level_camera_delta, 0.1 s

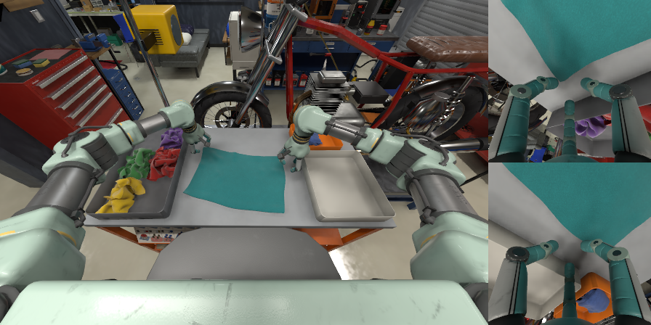R 200 555 421, 0 100 0, -12 0 99, 41, tips 0 -29 146, 24 14 147, -25 14 146. L -214 570 546, 1 96 27, -20 26 -94, 41, tips 0 28 147, 25 -14 147, -25 -14 147. Base. Head 0 52. Camera 1534, 0 79 61, 100 0 0

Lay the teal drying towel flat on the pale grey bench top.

R490503463500481500501t500500500i501501500m500500500 L484489451489512503501t500500500i500500500m500500500 B500500500
